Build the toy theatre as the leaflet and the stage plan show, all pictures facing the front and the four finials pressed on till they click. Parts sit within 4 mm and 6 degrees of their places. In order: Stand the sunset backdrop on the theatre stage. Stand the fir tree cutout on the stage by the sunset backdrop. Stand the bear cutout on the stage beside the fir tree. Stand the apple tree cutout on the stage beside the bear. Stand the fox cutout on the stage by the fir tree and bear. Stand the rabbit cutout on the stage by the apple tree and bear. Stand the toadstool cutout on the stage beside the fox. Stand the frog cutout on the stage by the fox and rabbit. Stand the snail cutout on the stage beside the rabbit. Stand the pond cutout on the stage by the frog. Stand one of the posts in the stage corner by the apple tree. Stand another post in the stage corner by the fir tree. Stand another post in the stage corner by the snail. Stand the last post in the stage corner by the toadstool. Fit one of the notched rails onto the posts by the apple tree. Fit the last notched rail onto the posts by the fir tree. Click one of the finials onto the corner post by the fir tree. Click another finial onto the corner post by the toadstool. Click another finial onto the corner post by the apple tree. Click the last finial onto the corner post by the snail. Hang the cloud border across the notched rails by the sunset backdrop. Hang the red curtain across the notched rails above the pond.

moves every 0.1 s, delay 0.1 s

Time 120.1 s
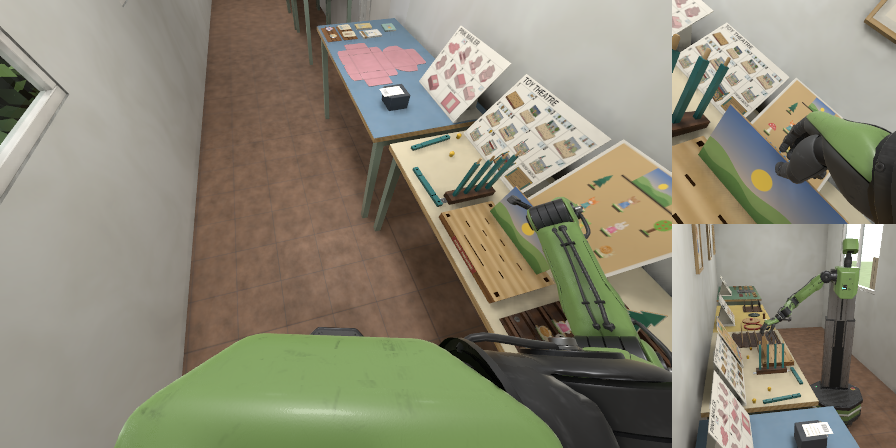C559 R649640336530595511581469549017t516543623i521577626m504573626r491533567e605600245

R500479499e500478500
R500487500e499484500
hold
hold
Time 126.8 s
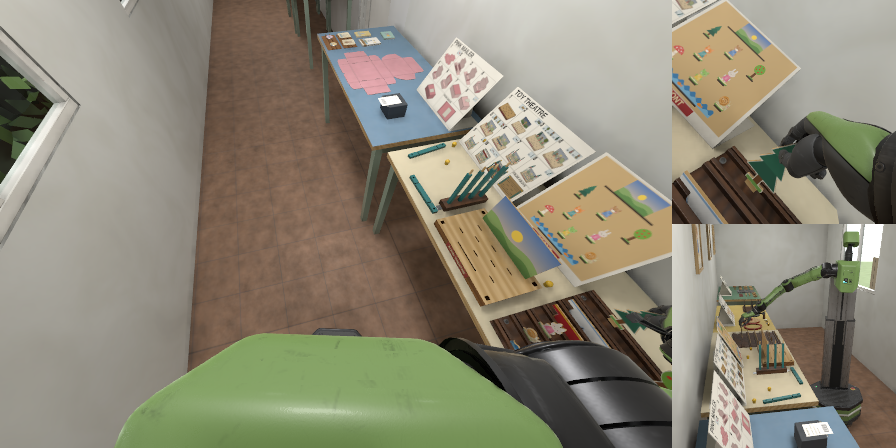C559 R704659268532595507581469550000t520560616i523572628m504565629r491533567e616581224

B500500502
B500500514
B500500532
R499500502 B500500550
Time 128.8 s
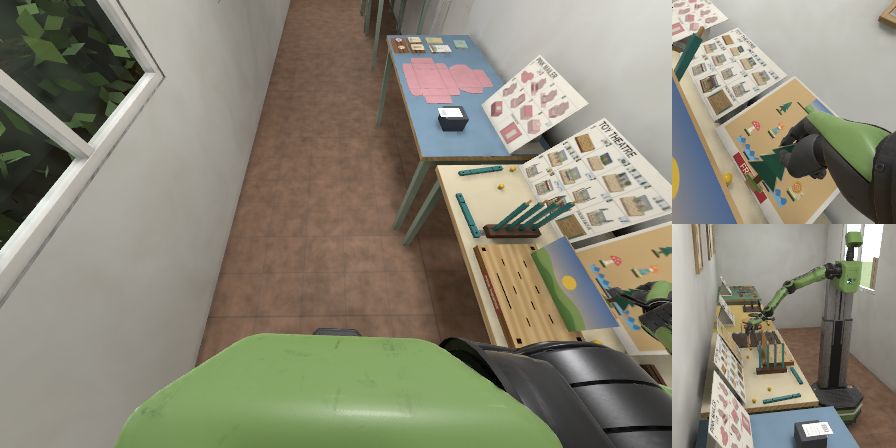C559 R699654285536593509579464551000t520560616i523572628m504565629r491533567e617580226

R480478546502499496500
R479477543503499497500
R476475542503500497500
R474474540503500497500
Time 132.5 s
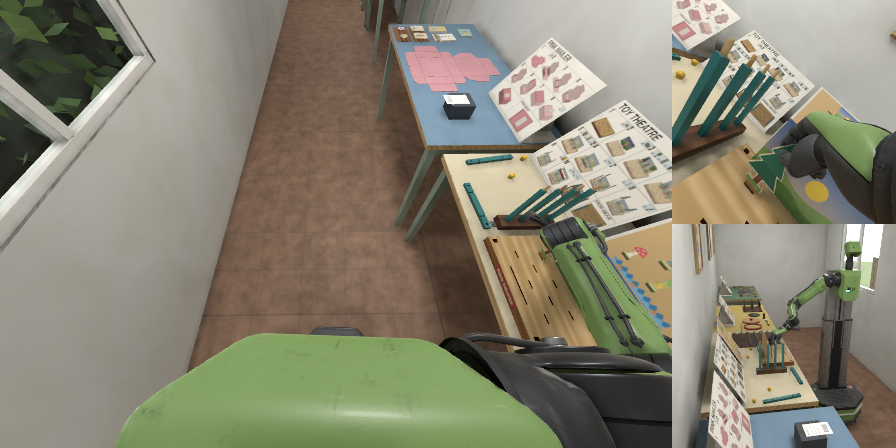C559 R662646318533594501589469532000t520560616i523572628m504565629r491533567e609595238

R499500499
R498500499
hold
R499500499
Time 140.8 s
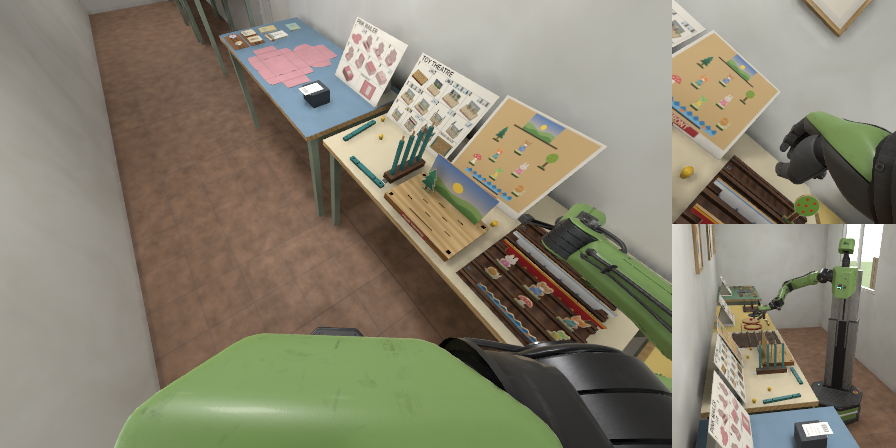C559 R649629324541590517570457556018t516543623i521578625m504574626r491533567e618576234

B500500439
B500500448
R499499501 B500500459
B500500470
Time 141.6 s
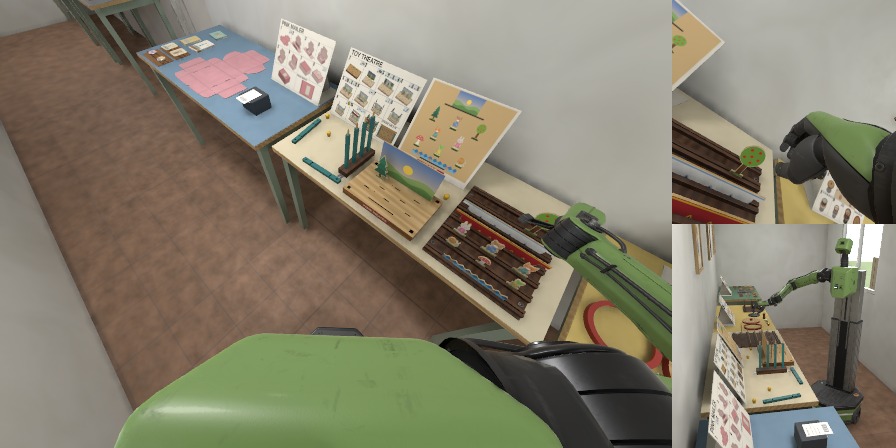C559 R649629324541589517570457556018t516543623i521578625m504574626r491533567e619576231

hold
hold
R495507500499496501500
R489514501498492502500
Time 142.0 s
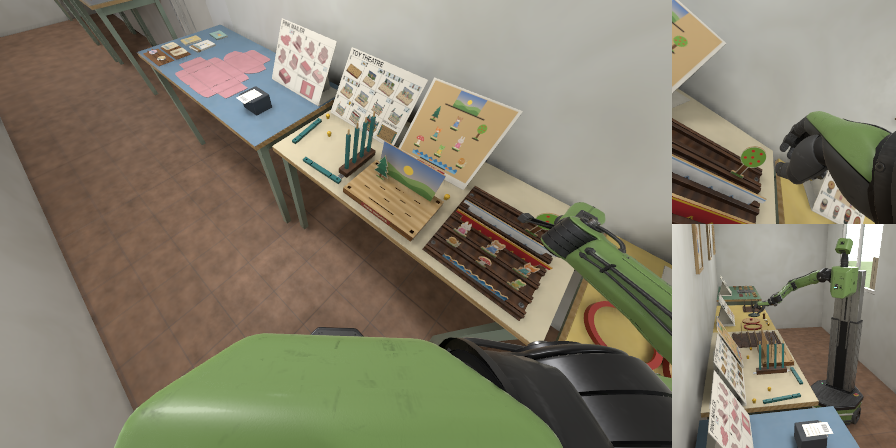C559 R649629324541590517570457557018t516543623i521578625m504574626r491533567e618577231

R482522502497488504500
R477526502497484505500
R475529500497483505500
R475528499498483505500
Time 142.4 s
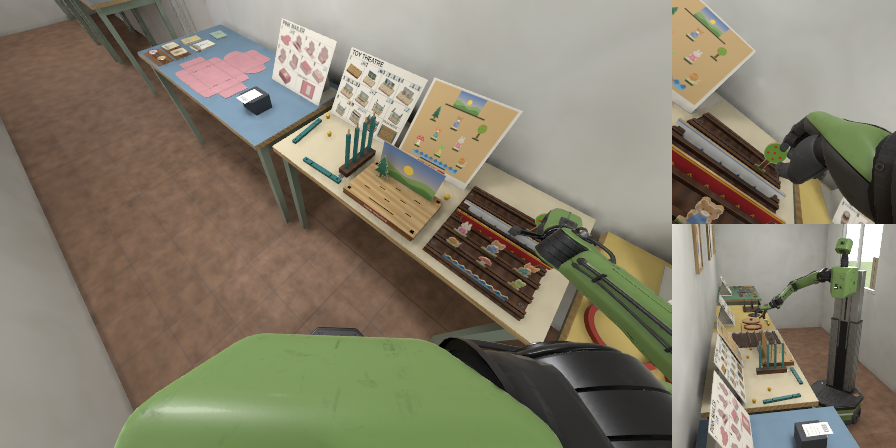C559 R641638325533592520560463571018t516543623i521578625m504574626r491533567e617579228

R477524498499485505500
R480519497500488505500
R485514498500491503500
R490509498500494502500
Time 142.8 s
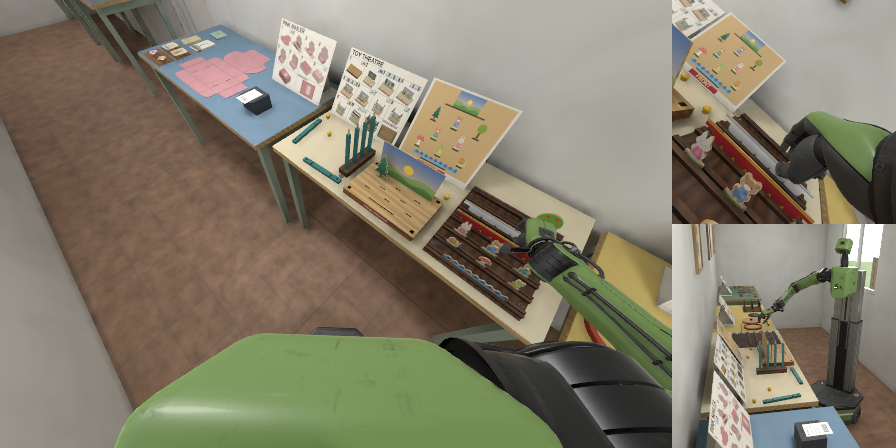C559 R632648325522594524547468582018t516543623i521578625m504574626r491533567e615583225

R494505499
R496503499500498501500
hold
R498501499
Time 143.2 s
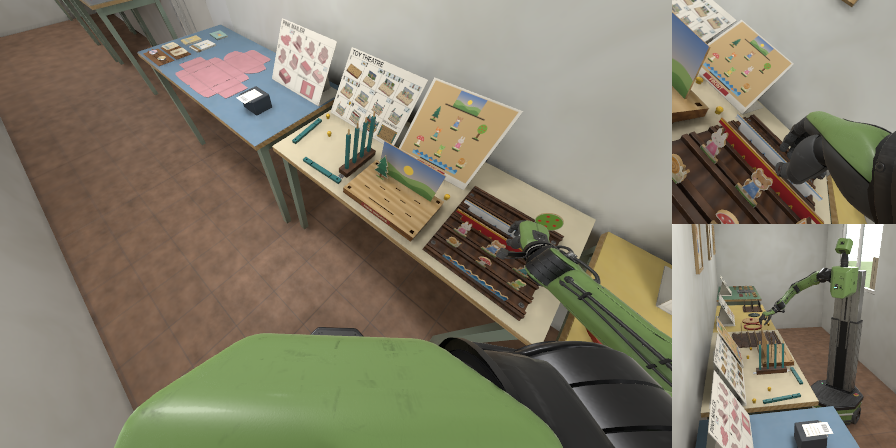C559 R629650324520595525544469584018t516543623i521578625m504574626r491533567e614584224

R499500500
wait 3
R500500500
R500505500e500504500
R500512500e500512500
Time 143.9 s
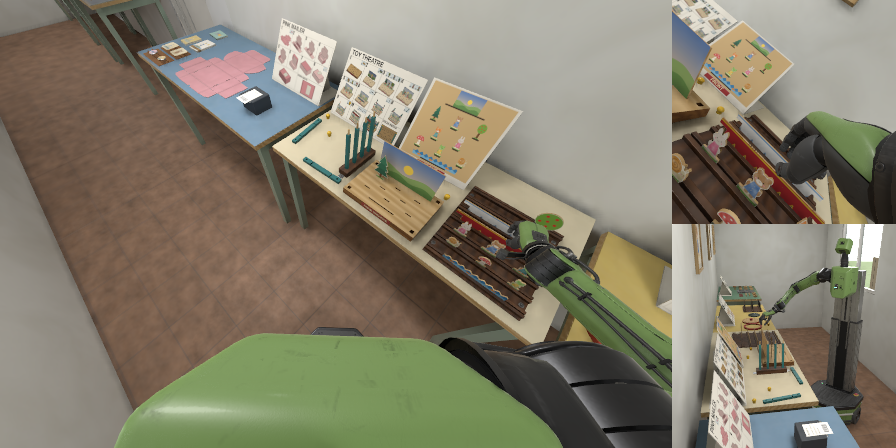C559 R629650324519595525544469584018t516543623i521578625m504574626r491533567e614584224

R500518500e501517500
R500517500e501516500
R499511500e500511500
hold
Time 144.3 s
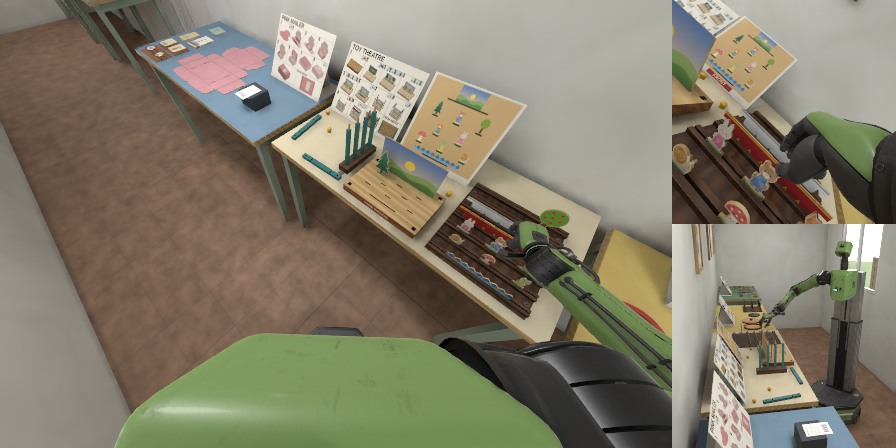C559 R629650324519595525544469584018t516543623i521578625m504574626r491533567e614584224

hold
R500499500
hold
hold
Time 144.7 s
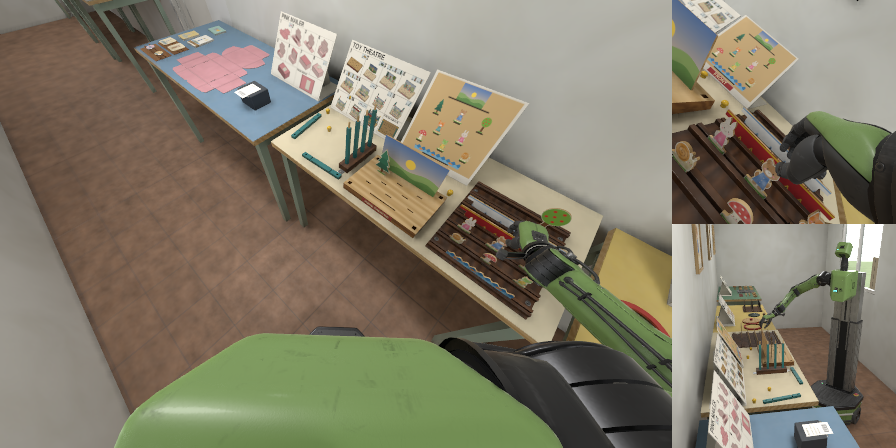C559 R629650324519595525544469584018t516543623i521578625m504574626r491533567e614584224

R500503500
R499510500e499510500
R499518500e500518500
R500523500e501522500
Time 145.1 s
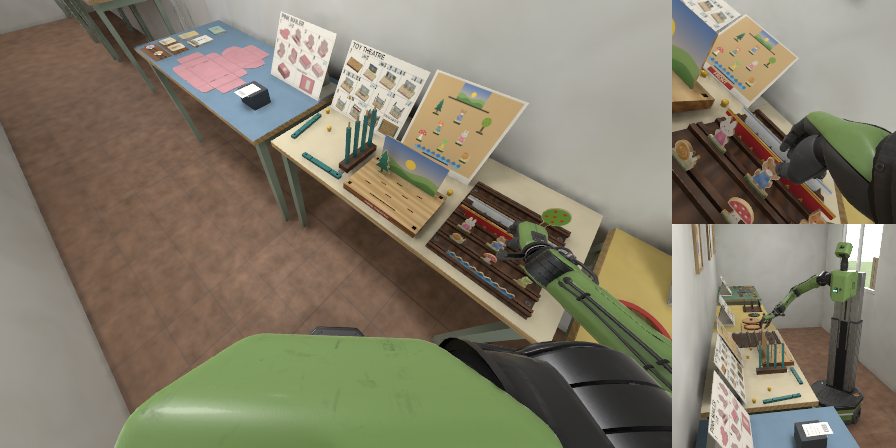C559 R629651324520595525544469584018t516543623i521578625m504574626r491533567e614585224

R501522500e501521500
R500518500e502517500
R499509500
hold
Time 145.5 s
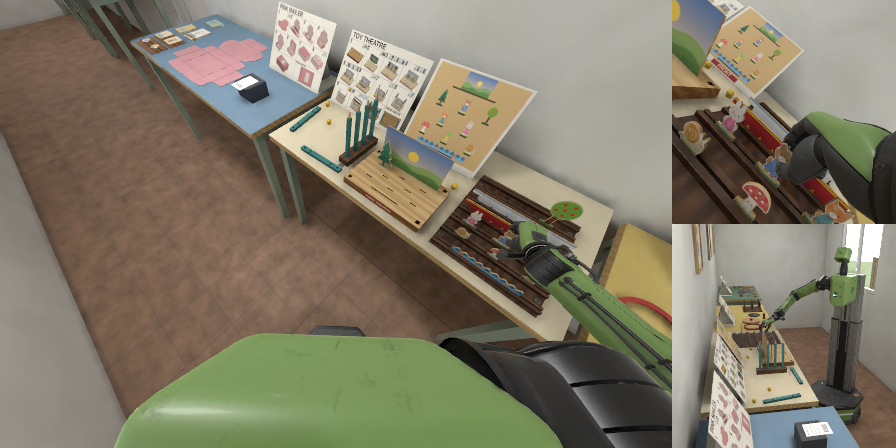C559 R629650324519595525544469584018t516543623i521578625m504574626r491533567e614584223

hold
hold
hold
Rt504517492i500492500m500492500
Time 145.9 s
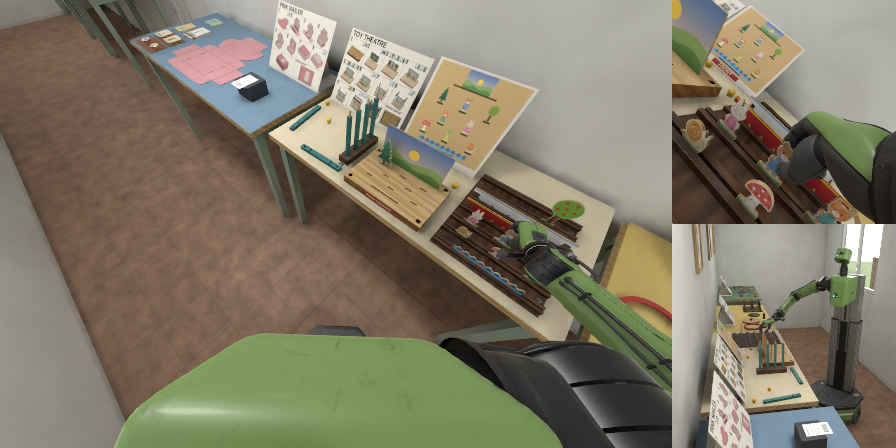C559 R629650324519595525544469584018t516543623i521578625m504574626r491533567e614584224

Rt504518491i501493501m500494502
Ri501493501m500494502
Rt502507496i500492500m500492500
Rt502509494i500491499m500490498
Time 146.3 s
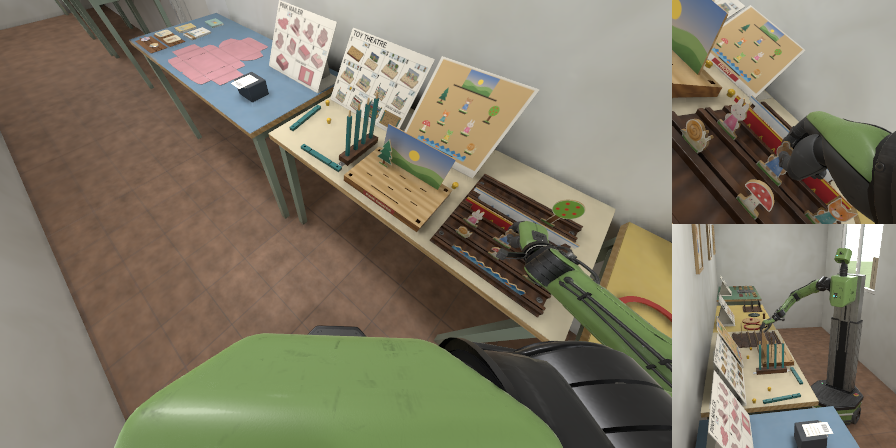C559 R629650324519595525544469584000t519557616i522573627m504568628r491533567e614584224

Rt502512492i500491499m500490498
Rt502515489m501489497
Rt502518486m501489496
Rt501519486
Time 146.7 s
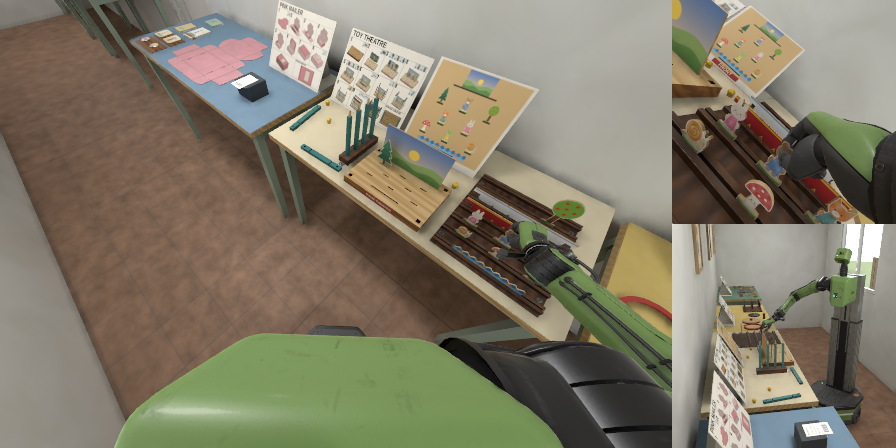C559 R629650324519595525544469584000t520558616i522571627m504564628r491533567e614584224

Rt500519487i499491499
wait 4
R501501500
hold
hold
hold
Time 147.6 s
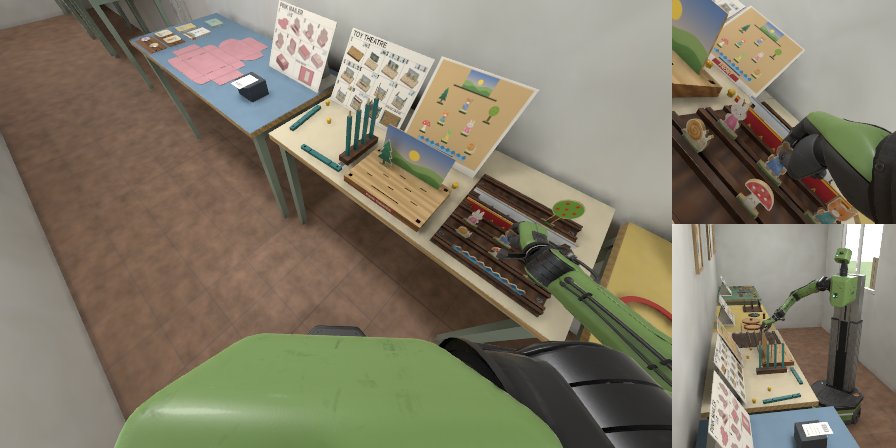C559 R629650324519595525544469584000t520559616i521572627m504565628r491533567e615584224

R501497501e500497500
R501491501e500491500
R500483501e500483500
R500476501e502476501
R500474501e503473501
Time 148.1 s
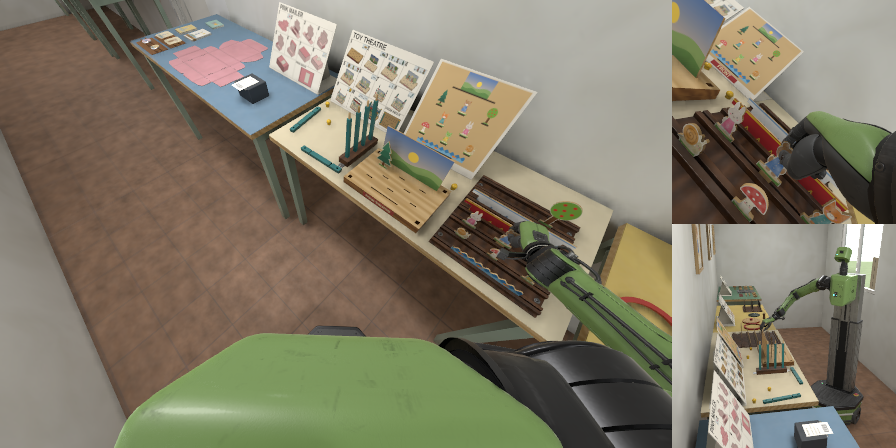C559 R629650324519595525544469584000t520559616i521572627m504565628r491533567e615583224

R500477500e502476501
R500479500e500478500
R500480500e500480500
R500480500e499481500
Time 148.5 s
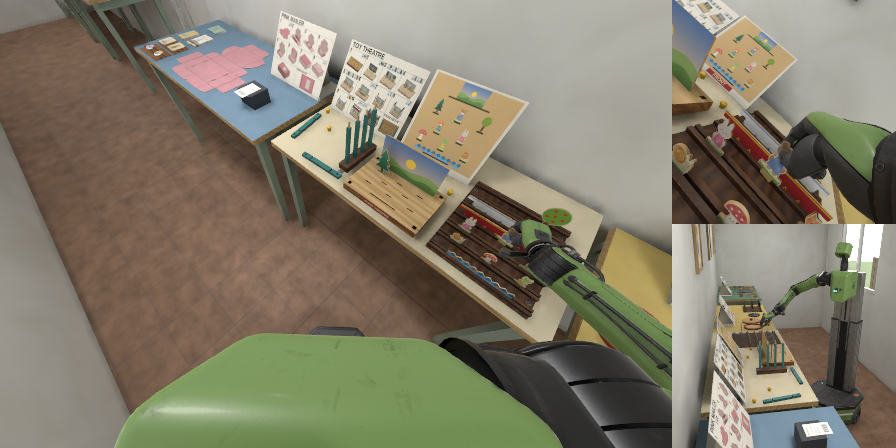C559 R629648324519595525544469584000t520559616i521572627m504565628r491533567e616582224

R499479500e500479500
R499480500e499480500
R500481500e499481500
R500480500e499481500
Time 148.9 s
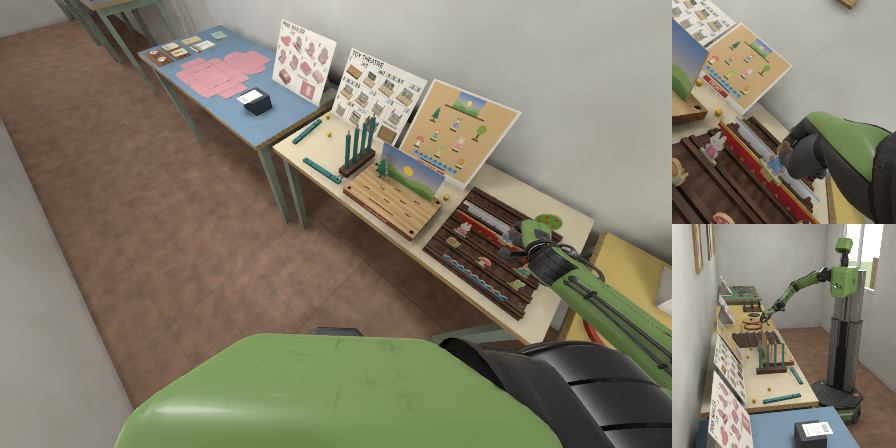C559 R629648324519595525544469584000t520559616i521572627m504565628r491533567e616581224

R500479500e499480500
R500479500e499480500
R500482500e497484499
R499488500e495491498
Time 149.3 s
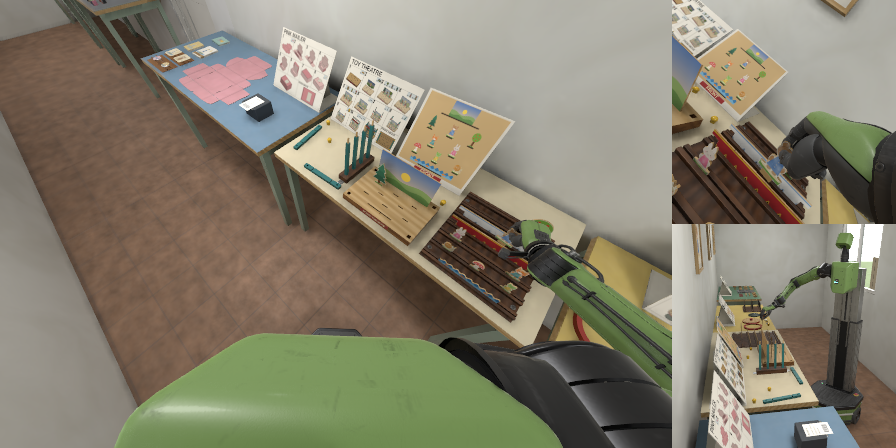C559 R629649324519595525544469584000t520559616i521572627m504565628r491533567e615582224

R499495500
hold
hold
hold
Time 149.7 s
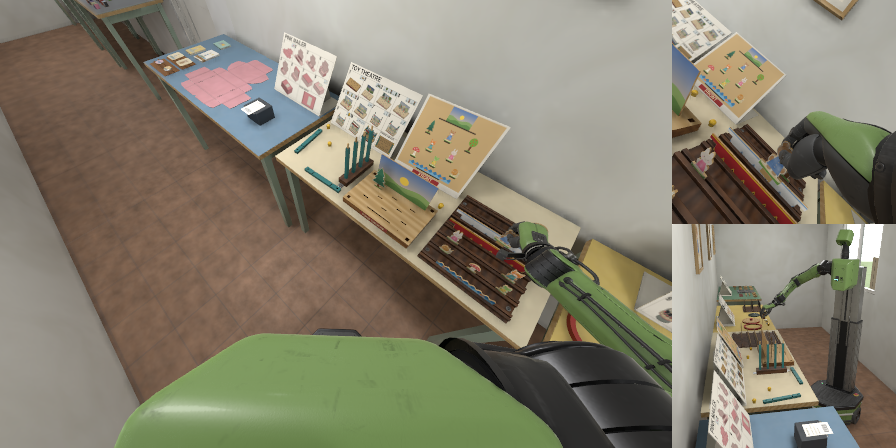C559 R629650324519595525544469584000t520559616i521572627m504565628r491533567e614585224

R500499500
hold
B500500507
B500500518
R499500501 B500500532
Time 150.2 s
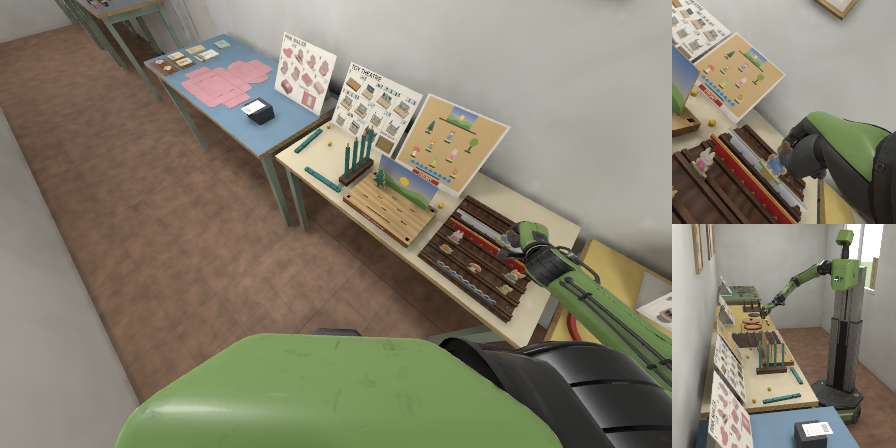C559 R629650324519595525544469584000t520559616i521572627m504565628r491533567e614584224

B500500544
B500500555
R499499501 B500500565
R499499501500499500500 B500500572
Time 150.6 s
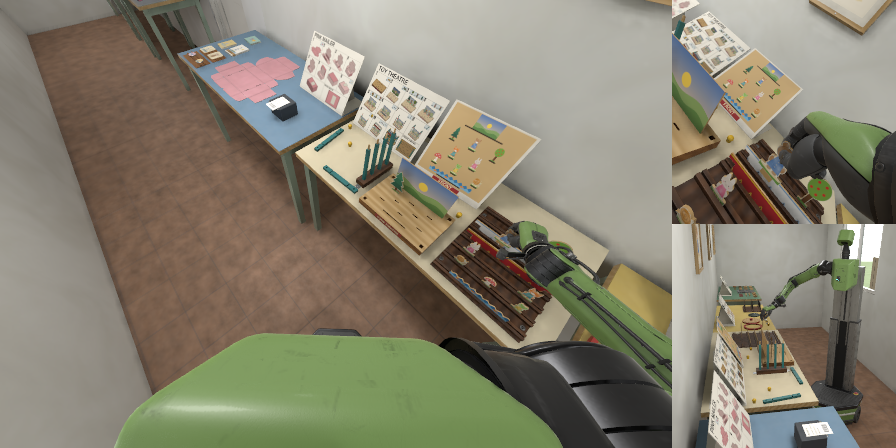C559 R629650325519595525544469584000t520559616i521572627m504565628r491533567e614585224

B500500577
R499500501 B500500580
B500500580
B500500580
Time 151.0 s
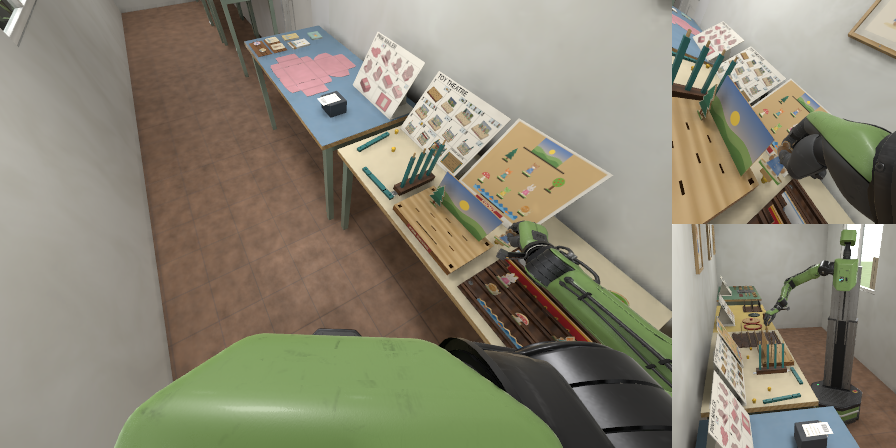C559 R629650325519595526543468585000t520559616i521572627m504565628r491533567e614585224

B500500576
B500500571
B500500564
B500500555
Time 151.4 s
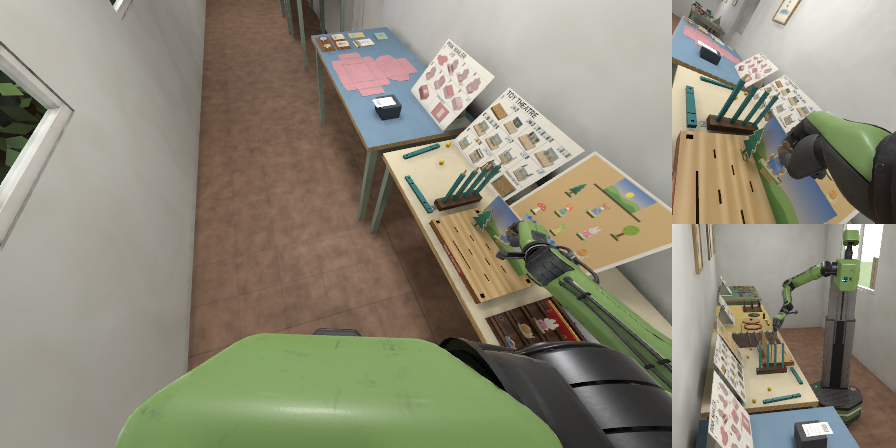C559 R629650325519595526543468585000t520559616i521572627m504565628r491533567e614585223

R500499499 B500500544
B500500532
R501500499 B500500519
R501500499
